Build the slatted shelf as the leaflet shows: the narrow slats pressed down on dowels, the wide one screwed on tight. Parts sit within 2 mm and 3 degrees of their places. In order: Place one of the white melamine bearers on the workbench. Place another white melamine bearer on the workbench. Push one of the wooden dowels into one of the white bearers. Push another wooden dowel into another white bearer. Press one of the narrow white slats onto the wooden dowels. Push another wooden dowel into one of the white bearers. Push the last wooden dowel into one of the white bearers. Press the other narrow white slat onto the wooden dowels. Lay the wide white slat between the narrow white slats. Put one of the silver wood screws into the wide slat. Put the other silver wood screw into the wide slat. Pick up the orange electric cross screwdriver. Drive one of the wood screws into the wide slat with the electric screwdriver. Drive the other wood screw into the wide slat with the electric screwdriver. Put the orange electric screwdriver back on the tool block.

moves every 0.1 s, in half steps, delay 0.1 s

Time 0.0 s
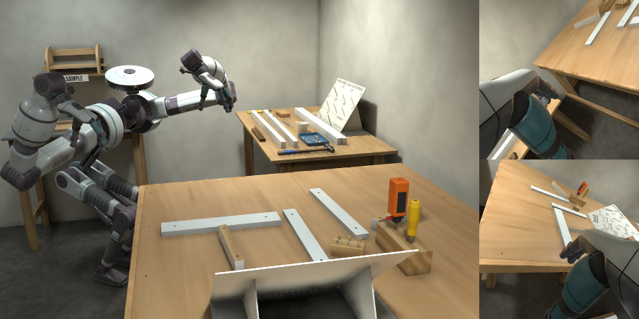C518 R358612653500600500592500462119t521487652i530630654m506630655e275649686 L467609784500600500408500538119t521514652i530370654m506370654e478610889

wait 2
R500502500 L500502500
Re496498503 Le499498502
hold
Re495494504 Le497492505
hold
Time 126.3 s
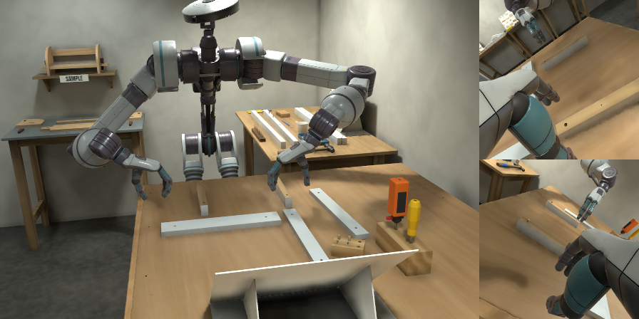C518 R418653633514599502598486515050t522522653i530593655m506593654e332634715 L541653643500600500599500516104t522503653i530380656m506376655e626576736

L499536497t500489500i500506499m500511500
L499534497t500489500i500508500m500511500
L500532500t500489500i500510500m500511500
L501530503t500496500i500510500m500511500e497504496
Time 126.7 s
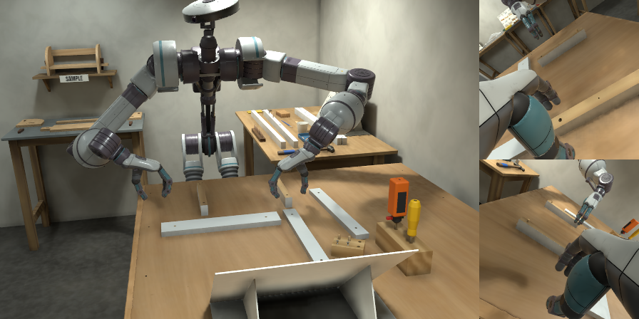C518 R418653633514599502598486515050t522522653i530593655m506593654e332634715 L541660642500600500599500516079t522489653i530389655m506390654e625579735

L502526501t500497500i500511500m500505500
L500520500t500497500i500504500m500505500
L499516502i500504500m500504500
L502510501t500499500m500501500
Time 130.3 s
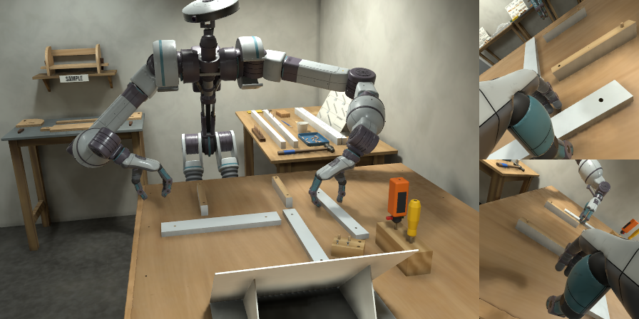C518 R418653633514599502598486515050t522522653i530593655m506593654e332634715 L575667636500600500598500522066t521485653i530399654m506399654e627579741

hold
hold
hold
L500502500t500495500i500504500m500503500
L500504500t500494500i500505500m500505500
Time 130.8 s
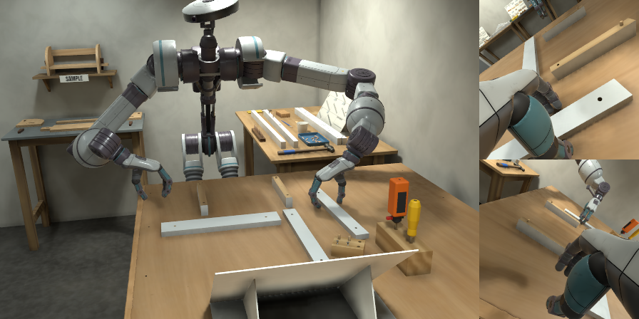C518 R418653633514599502598486515050t522522653i530593655m506593654e332634716 L575668637500600500598500522066t521485653i530399654m506399654e627580741

Li500505500
Lt500496500i500505500m500505500
Lt500497500i500505500m500505500
Lt500497500i500505500m500505500
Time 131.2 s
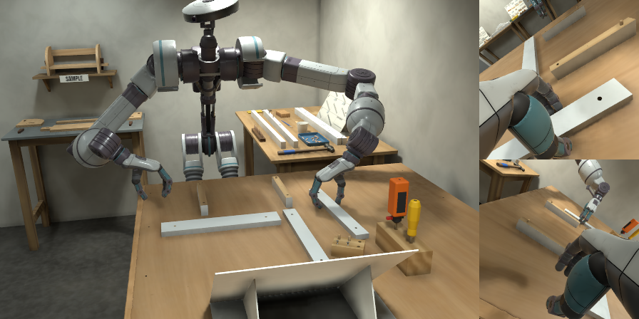C518 R418653633514599502598486515050t522522653i530593655m506593654e332634716 L575668637500600500598500522054t522479653i529405654m506405654e627580741

Lt500497500i500505500m500505500
Lt500497500i500504500m500505500
Lt500497500i500504500m500505500
Lt500497500i500505500m500505500
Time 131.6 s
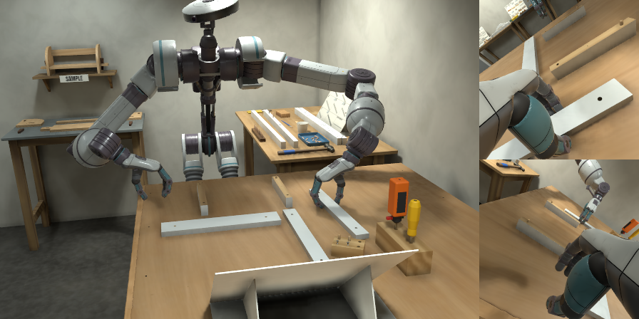C518 R418653633514599502598486515050t522522653i530593655m506593654e332634716 L575668637500600500598500522045t522476653i529411654m506411654e627580741

Lt500501500m499500500
Lt500493499i500504499m500502499
Lt502477495i500513496m500507497
Lt503462489i500522493m500512496
Lt504460487i500524492m500513495
L500494500t504460487i500526492m500515496
L500488500
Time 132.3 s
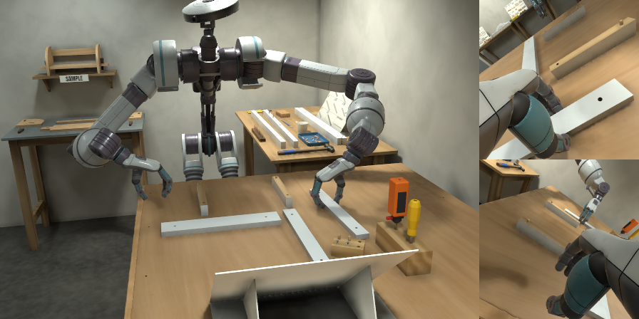C518 R418653633514599502598486515050t522522653i530593655m506593654e332634716 L575668637500600500598500522039t522473652i530414654m506413654e627580741

L500480500
L500476500t504460487
L500468500
L500464500
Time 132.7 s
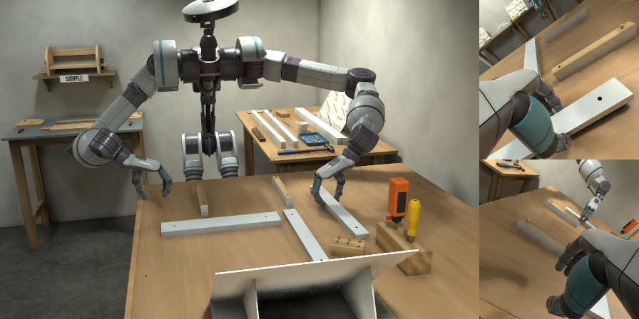C518 R418653633514599502598486515050t522522653i530593655m506593654e332634716 L575665637500600500598500522038t522473653i530414654m505414655e627579742

L500462500
L500466500
L500478500
hold
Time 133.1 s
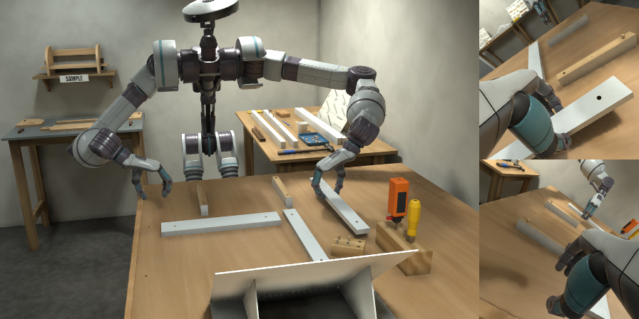C518 R418653633514599502598486515050t522522653i530593655m506593654e332634716 L575658637500600500598500522038t522473653i530414654m505414655e628577743

hold
hold
R500480500t500496500i500504500m500504500 L498480504e505486507
R503460499t500493500i500508500m500508500 L497460510
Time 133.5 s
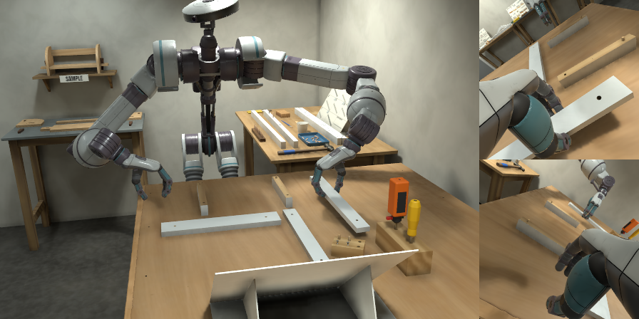C518 R418653633514599503598486515050t522522653i530593655m506593654e332634716 L575657637500600501598500522038t522473653i530414654m505414655e628577743

R503438499t500490500i500510500m500511500 L497440514
R502426501 L497432519
R501412503501500498500m500504500 L496418520499498502500
R503406504 L495410522501496503500e511468526
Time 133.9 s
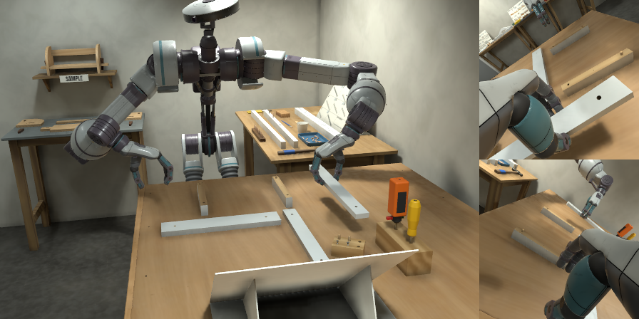C518 R418640633514599502598486515070t522513653i530603655m506604654e332631712 L575644640500600500598500522038t522473653i530414654m505414655e630572746

R506402501507504495500 L492402516504492509500
R514400499514510491500 L486400509509490514500
R522416493520514488500 L479406498513484518500
R528436490524518485500 L469412490516482522500e498482490
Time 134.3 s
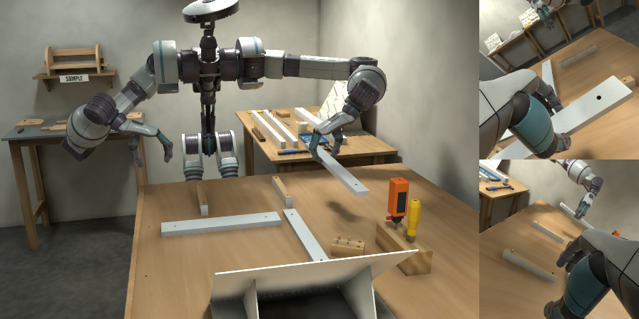C518 R421619633519598507598481510072t522512653i530604655m506604654e332626704 L572624643493600504596505528038t522473653i530414654m505414655e631567751

R532458492526520485500e525512482 L465426488516480525500
R532470495526520485500 L465434488515478524500
R534474495527520483500 L469440490515478524500
R534470495525520484500 L469438490514480525500
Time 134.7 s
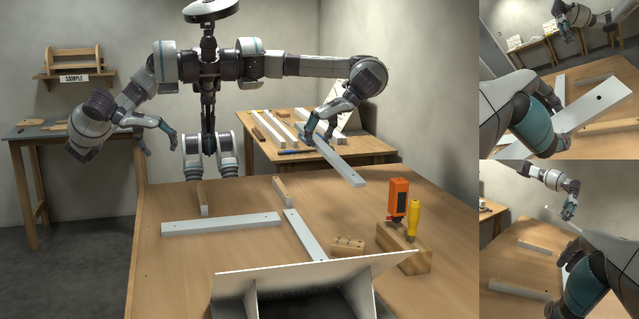C518 R428610632531593522595470492072t522512653i530604655m506604654e336627700 L564609641476596513588516544038t522473653i530414654m505414655e631565749

R532472495525520484500 L470440489515480526500
R531474494525520484500 L470444489516478525500e500492500
R529478493525520482500 L470444489515478524500
R530478495525520482500 L468442492515478524500
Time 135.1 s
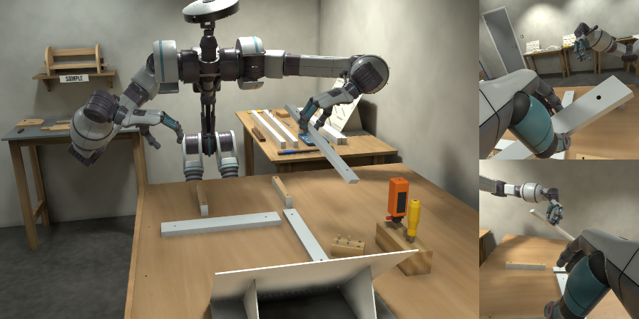C518 R435604631545583532589463472072t522512653i530604655m506604654e340630699 L557596639457588520577525559038t522473653i530414654m505414655e631564749

R530478498526520485500 L469442495515478524500
R533474497525520484500 L470440493515478524500
R533474497525520484500 L468446492515480524500i499525492m501515494
R532474495525520484500 L465452493514480525500e503494511
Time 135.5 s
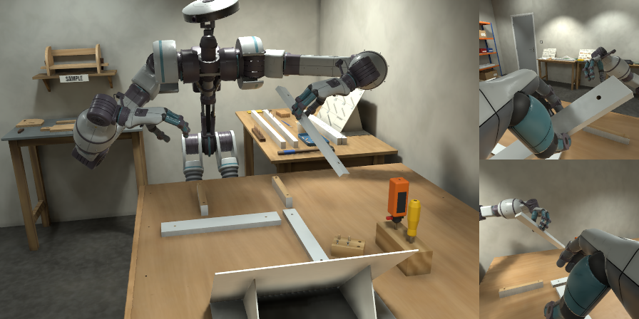C518 R442598631559570539579460453072t522512653i530604655m506604654e343633701 L550584637440577521562529573038t522473653i530414654m505414655e631563750

R531474494525520484500 L462458496514478525500
R532474495525520484500 L460464499515478524500
R533472497525520484500 L457470500515478524500
R533474497525520484500 L458472498515478524500
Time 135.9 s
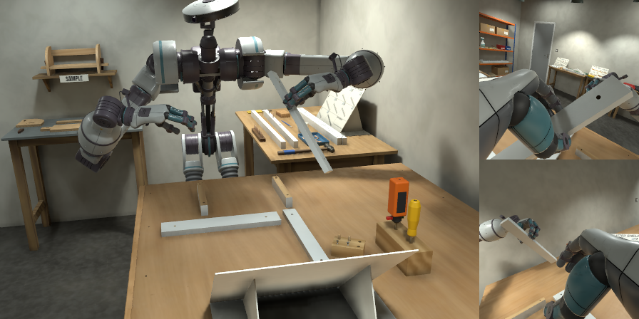C518 R450592629572555542566462436072t522512653i530604655m506604654e345637702 L541575636425563519545529584038t522473653i529414654m506414655e632562752

R533476497525520484500 L454476496516478525500
R533476497525520482500 L450478496515478526500
R533474497525520482500 L449480498514478525500
R534476500526520485500 L450478501515478524500e502516510
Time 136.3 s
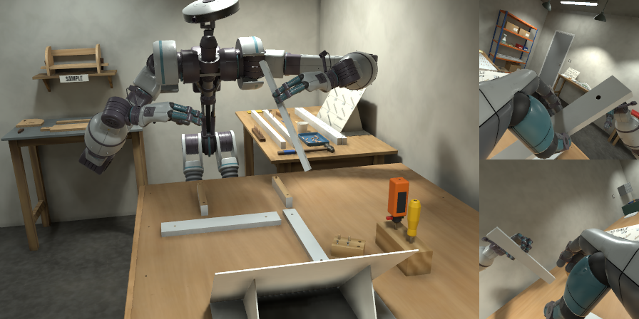C518 R457586628583539540552469421072t522512653i530604655m506604654e347641705 L531569635412547512526525593038t522473653i529414654m506414655e633563755

R537478504526520485500 L450480501515478524500
R540480505525522484500 L450484501515480524500
R546480506525522484500 L448480500515480524500
R553482508525520484500 L447478501515478524500
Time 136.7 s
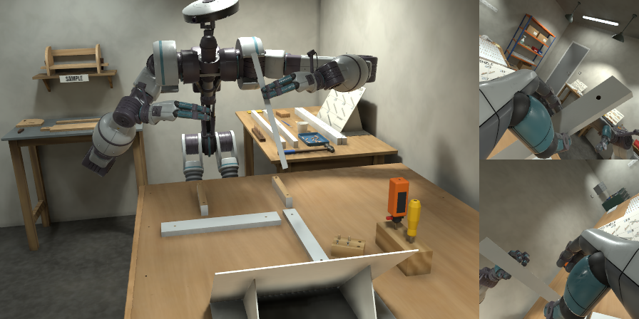C518 R465580629592522532537479409072t522512653i530604655m506604654e349644707 L520565635405530503509517598038t522473653i529414654m506414655e633565756

R561484509524518485500 L449480502515478524500
R562486510523518487500 L456484502514482521500
R552488509517514489500 L468488501510486515500
R540492510512510490500 L475490500508490511500
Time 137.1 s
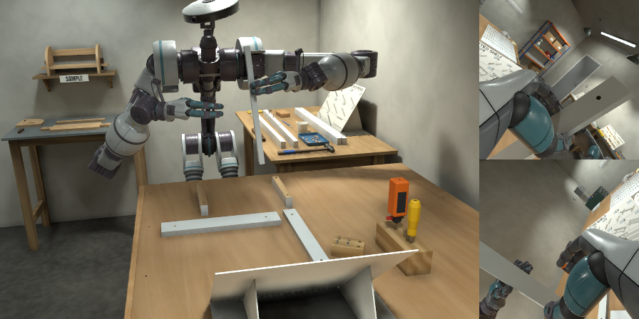C518 R478576630597508523524492403072t522512653i530604655m506604654e355647707 L510560634401515492493507600038t522473653i529414654m506414655e633560754

R530494507510510494500 L479490500506490510500
R528494506510508494500 L481492501507492508500
R525494504509508496500e526512498 L486492501505492507500e491440491
R517496502e529514502 L491496500
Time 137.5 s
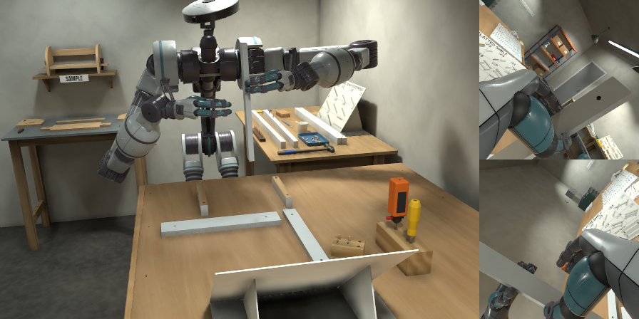C518 R484575631598501517517499402072t522512653i530604655m506604654e364652707 L506558634401508486486501599038t522473653i529414654m506414654e632549752

R506498501501502498500 L496498500502498501500
L500502500
hold
hold
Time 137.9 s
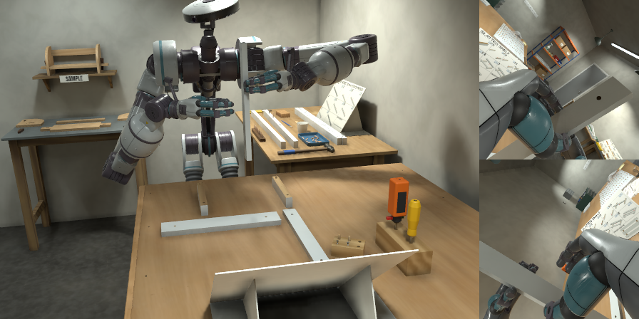C518 R486574631599500516516500401072t522512653i530604655m506604654e368654708 L505558634401507484484500599038t522473653i529414654m506414654e631544751

hold
hold
R499500502
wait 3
Re480486491
Re442462481
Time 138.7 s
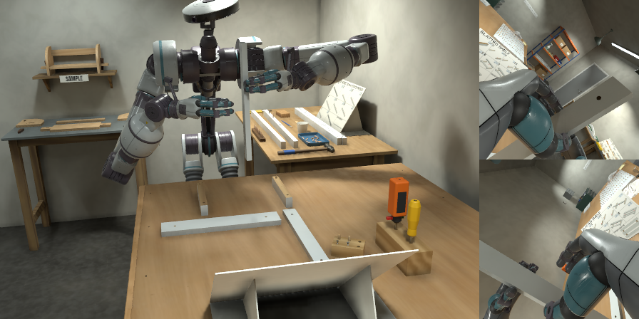C518 R486574631599500516516500401072t522512653i530604655m506604654e367654708 L505558634402507484484500599038t522473653i529414654m506414654e631544751

Re417440474
Re414428475
Re420424476
Re426422477
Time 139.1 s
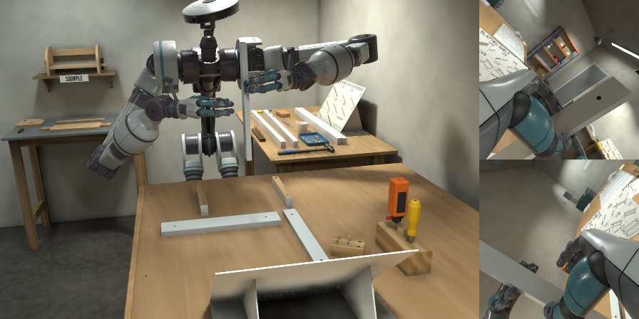C518 R486574631599500516516500401072t522512653i530604655m506604654e353644703 L505558634402507484484500599038t522473653i529414654m506414654e631544751

Re433424476
Re442426476
Re450428478
Re456428481
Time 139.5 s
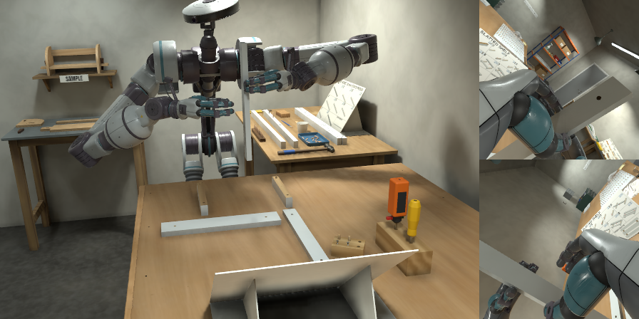C518 R486574631599500516516500401072t522512653i530604655m506604654e339629699 L505558634402507484484500599038t522473653i529414654m506414654e631544751

Re462432482
Re468436483
R500500500e472440485
Re476442485
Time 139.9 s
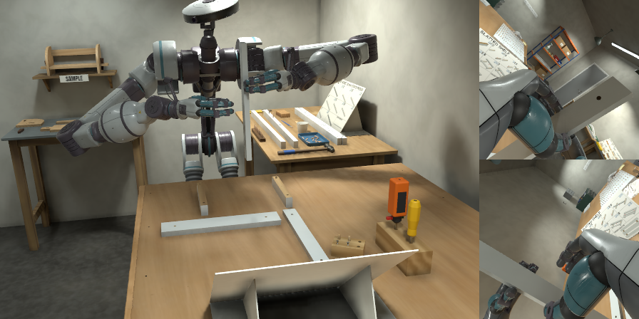C518 R486574631599499516516500401072t522512653i530604655m506604654e331615695 L505558634402507484484500599038t522473653i529414654m506414654e631544751

Re480446487
Re481450488
Re483452489
hold
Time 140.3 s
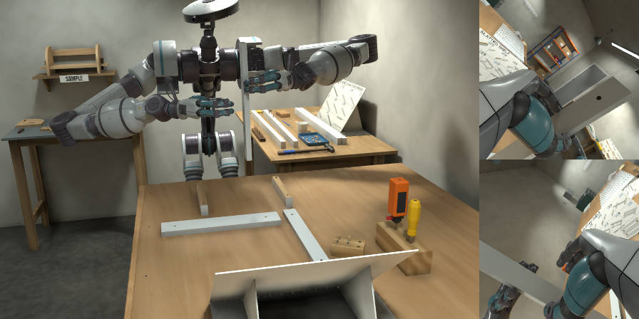C518 R486574631599499516516500401072t522512653i530604655m506604654e327605692 L505558634402507484484500599038t522473653i529414654m506414654e631544751

hold
hold
hold
R514498503e508500489
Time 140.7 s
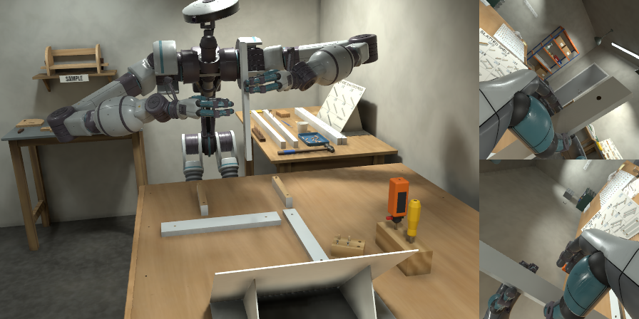C518 R486574631599500516516500401072t522512653i530604655m506604654e326601692 L505558634402507484484500599038t522473653i529414654m506414654e631544751

R530498507
R543498509503500499500
R547500509
R544500507501500498500
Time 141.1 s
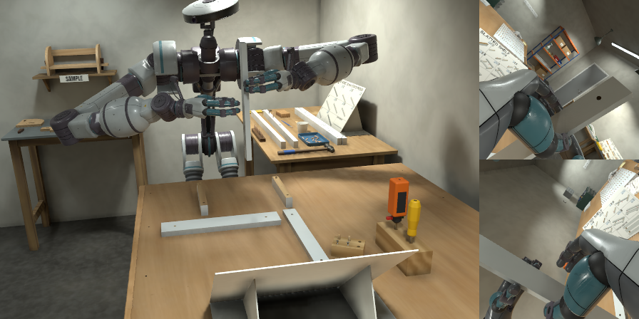C518 R492574632599499516516501401072t522512653i530604655m506604654e330604688 L505558634402507484484500599038t522473653i529414654m506414654e631544751

R537500506501500498500
R527500505
R519498508501500498500
R509500505
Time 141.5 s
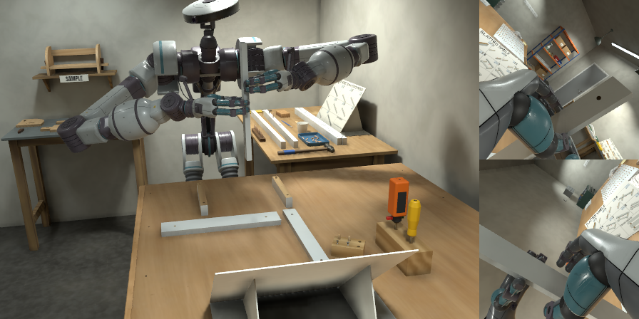C518 R499574634599498516516501401072t522512653i530604655m506604654e338610684 L505558634402507484484500599038t522473653i529414654m506414654e631544751

hold
R500500500
hold
Rt500504500i500498500m500498500
Rt500507500i500495500m500495500
Ri500495500
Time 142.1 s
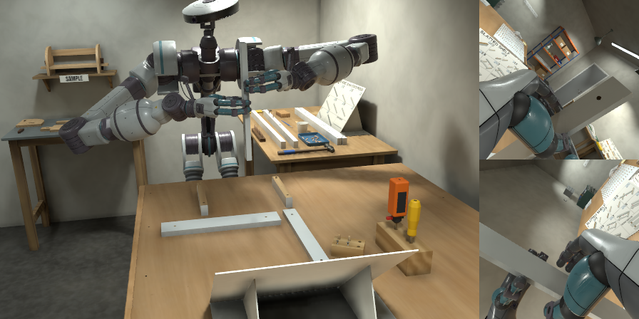C518 R500574634599498516516501401071t522512653i530604655m506604654e339611684 L505558634402507484484500599038t522473653i529414654m506414654e631544751

Rt500505500i500495500m500495500
Rt499504500i500495500m500495500
Ri500495500m500495500
Rt500503500i500495500m500495500
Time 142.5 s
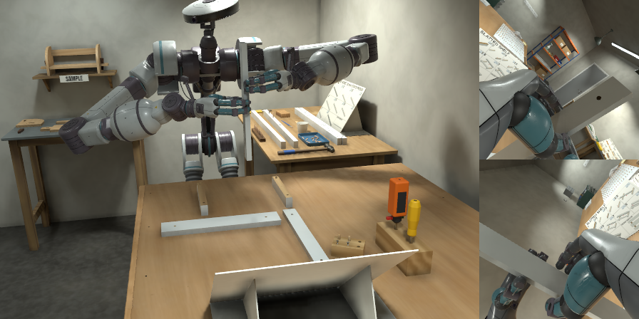C518 R500574634599498516516501401056t521520653i530596655m506597654e339611684 L505558634402507484484500599038t522473653i529414654m506414654e631544751

Rt500503500i500495500m500495500
Rt500503500i500495500m500495500
Rt500503500i500495500m500495500
Rt500503500i500495500m500495500
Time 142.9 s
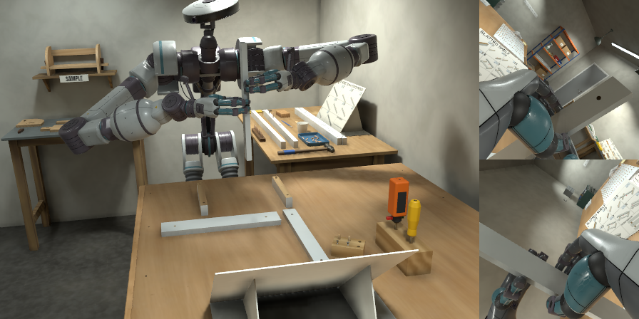C518 R500574634599498516516501401048t521523653i530591655m506591654e339611684 L505558634402507484484500599038t522473653i529414654m506414654e631544751

Rt500503500i501500500m500495500 Lt503459486
Rt500504500i500501500m500501500
Rt501513498i500490498m500496499
Rt502528493i499480495m500490497
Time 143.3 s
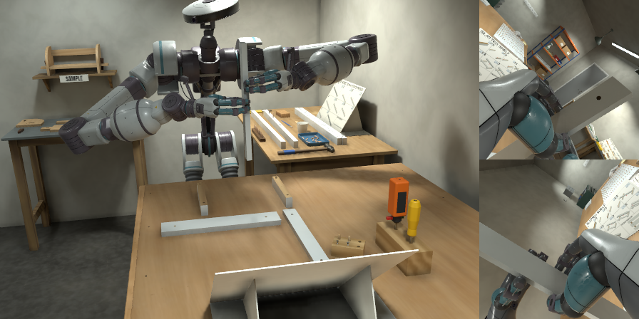C518 R500574634599498516516501401043t521526653i530589655m506589655e339611684 L505558634402507484484500599038t522473653i529414654m506414654e631544751

Rt504539487i499472491m500484495
hold
Rt504540487i500472491m501484495
hold
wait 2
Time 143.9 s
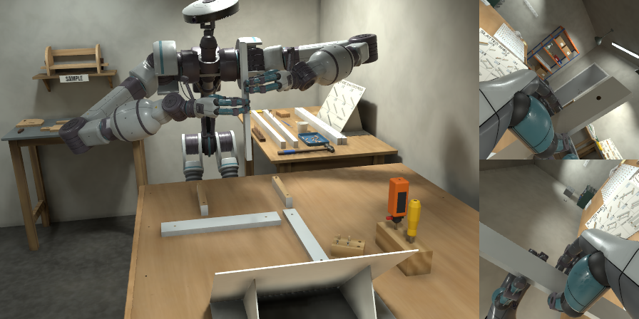C518 R500574634599498516516501401038t521528653i530586654m506587654e339611684 L505558634401507484484500599038t522473653i529414654m506414654e631543751

Lt502469491i500519495m501511496
Lt500489498i500506499m500504499
Lt500501500i500499500m500499500
hold
Li500499500m500499500
Lt500499500i500499500m500499500
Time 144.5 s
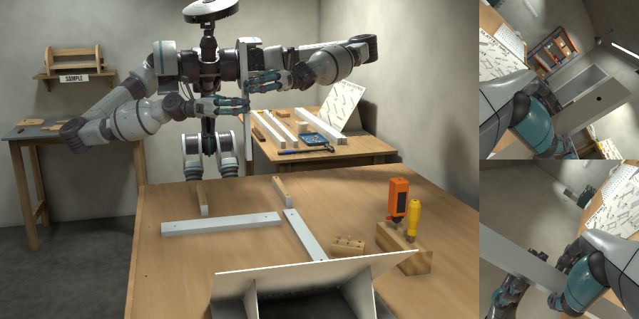C518 R500574634599498516516502401038t521528653i530586654m506587654e339611684 L505558634401507484484500599043t521476653i529413654m505412655e631544751

Lt500502500i500497500m500497500
Lt501505500i500493500m500493500
Lt501508500i500490500m500491500
Lt500509500i500489500m500489500
Lt500509500i500489500m500489500
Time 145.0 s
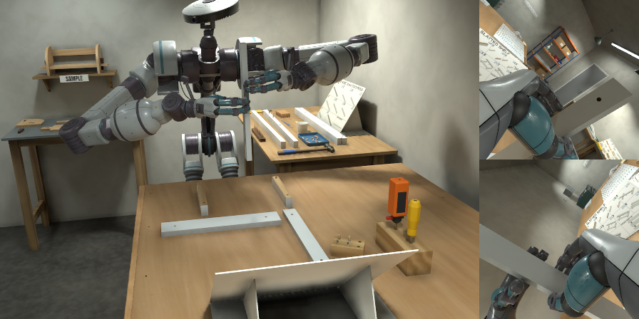C518 R500574634599498516516502401038t521528653i530586654m506587654e339611684 L505558634402507484484500599057t522482653i529404654m505404655e631544751

Lt500507500i500492500m500491500
Lt500504500
hold
hold
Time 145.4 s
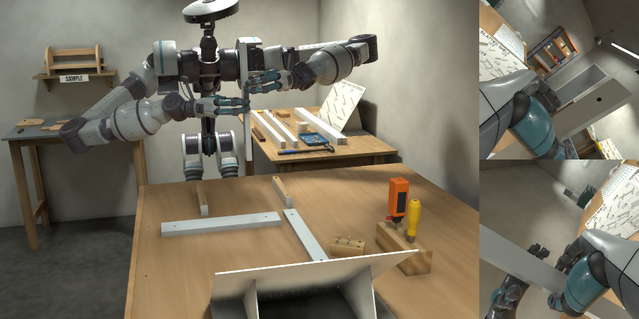C518 R500574634599498516516501401038t521528653i530586654m506587654e339611684 L505558634402507484484500599075t521490653i529394654m505394655e631544751

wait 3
R500506500500500504500 L520500504
R500514500499500511500 L542498506
R502518501498498512500 L553498510
R503516504496498512500 L551498511
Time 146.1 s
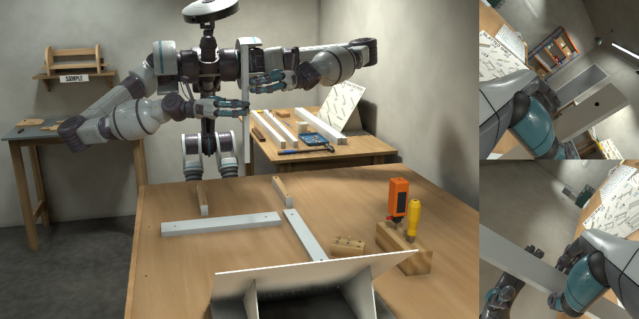C518 R500576634599502516516502401038t521528653i530586654m506587654e338609684 L510557635402507484484500599075t521490653i529394654m505394655e632548755

R501518503499500511500 L546500511
R499516502499500511500 L544500507
R499514502499500511500t506541486e492472494 L545500506
R499510502496500512500 L547500505
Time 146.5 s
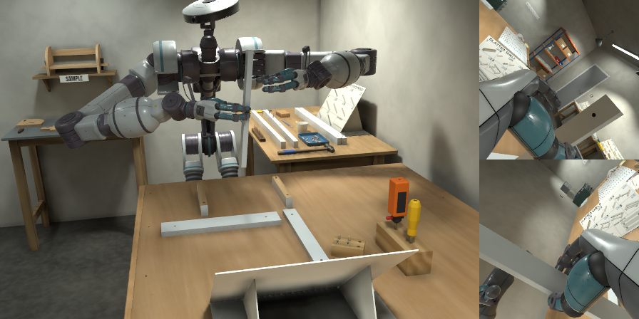C518 R500580635598510516516502401038t521528653i530586654m506587654e337605682 L520558637402508484484500599075t521490653i529394654m505394655e634558764

R500510504498500512500 L546500506
R501510503498500512500 L554504506
R499512502498500517500 L567502511498502499500
R499514502498500521500 L580504515496504498500
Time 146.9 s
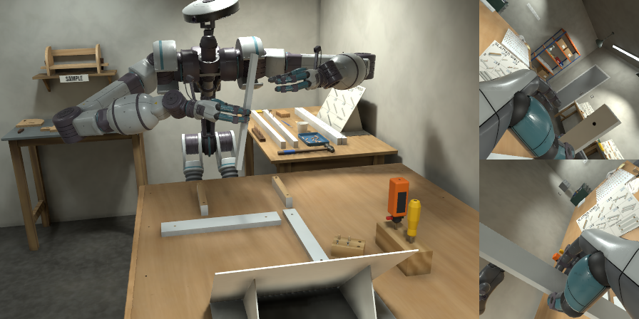C518 R500583635597519516516501401038t521527653i530586654m506587654e335600681 L531558638402508484484500599075t521490653i529394654m505394655e635564771

R498512504496500520500 L575508513494506494500
R499510506497500519500 L561514509493508492500
R497510505499500515500 L549516506493508492500
R498510504497500514500e500468487 L547518505491510491500
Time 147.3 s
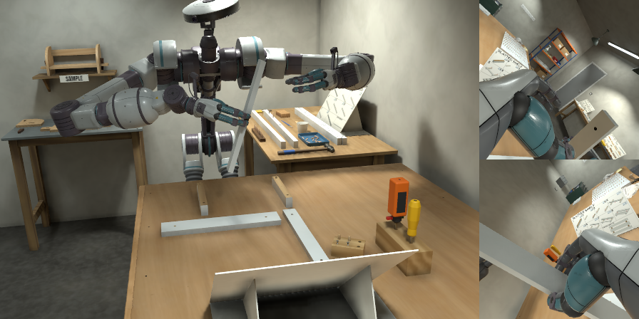C518 R500586636593532515515502401038t522527653i530586654m506587654e335593678 L546560641401512488489505599075t521490653i529394654m505394655e635565779

R499512506497498519500 L549528506489514487500
R502512508497498523500 L550536508486516484500
R502514508495500527500 L550542508483518480500
R502518508494500528500 L549544510481520476500
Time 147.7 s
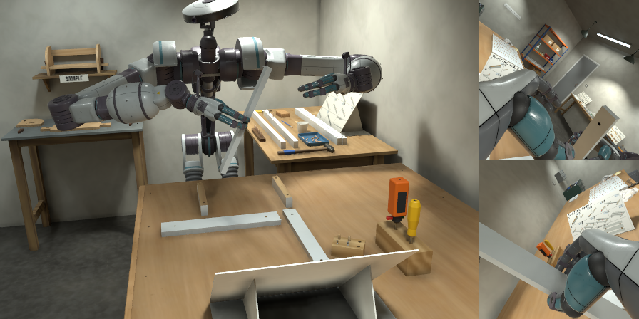C518 R499590637588545515516502401038t522527653i530586654m506586654e335586675 L556567642402521496499514599075t521490653i529394654m505394655e635567780

R502520508496500529500 L548546512481522476500
R504520509497500528500 L550548513481522476500
R504520509497500528500 L552548514481522476500
R504518509494500528500 L553544512481522476500
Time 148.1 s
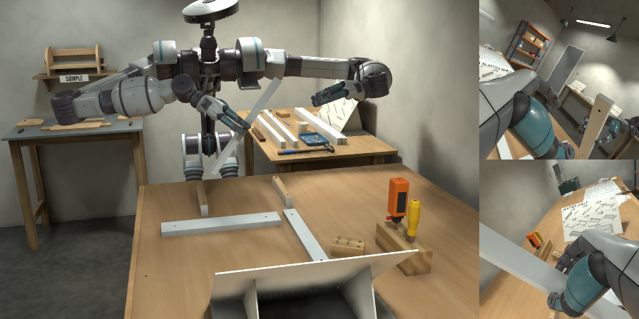C518 R500595639577562513515502401038t522527653i530586654m506586654e339580670 L566577645407537506517527595075t521490653i529394654m505394655e635570778

R503518511496500529500e530462473 L553542512481522476500
R503520511496500529500 L554544513481524476500e495524475
R502520510496500529500 L554542513481522476500
R501524514496498529500 L553546512483522477500
